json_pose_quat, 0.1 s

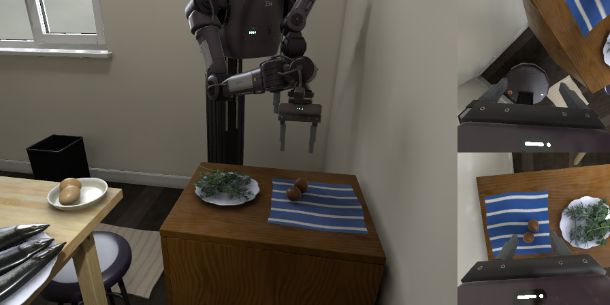R 612 -248 847, 19 -19 -96, -70 -71 0, 66. L 373 -48 874, 0 0 -100, 0 -100 0, 110. Camera 1173 -858 1192, -75 52 -41, 56 83 0
{"right": {"position": [0.612, -0.248, 0.847], "rotation": [0.050, 0.917, -0.374, 0.126], "gripper": 0.066}, "left": {"position": [0.373, -0.048, 0.874], "rotation": [0.001, -1.000, 0.000, 0.001], "gripper": 0.110}}

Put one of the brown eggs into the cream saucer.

{"right": {"position": [0.612, -0.247, 0.828]}, "left": {"position": [0.372, -0.047, 0.855], "rotation": [0.000, -1.000, 0.000, 0.001]}}
